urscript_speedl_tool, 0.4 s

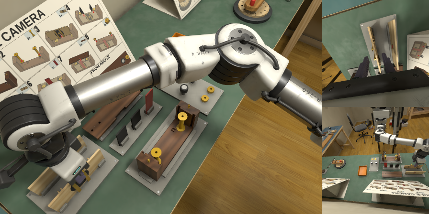R -190 538 171, 1 100 0, -82 0 57, 37. Camera 636, 1 85 53, 100 -1 0

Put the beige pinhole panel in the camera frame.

speedl(in_tool([0.001, 0.000, 0.023, 0.00, 0.00, -0.01]), a=5)
rq_move(180)
